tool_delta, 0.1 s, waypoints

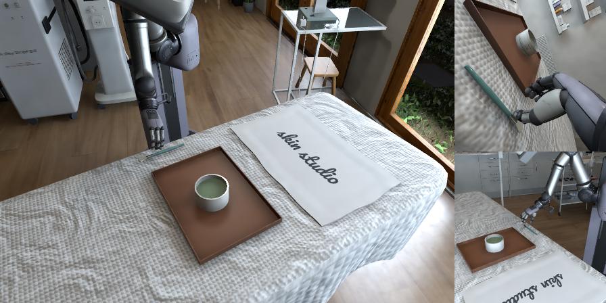R -242 669 782, -11 96 -27, 48 -19 -86, 36, tips 13 15 105, 17 63 106, 4 63 105, -11 64 102. Camera 727, 0 67 74, 100 0 0

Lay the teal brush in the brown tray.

R500497500500500498499t500500500i500500500m499499500r500500500
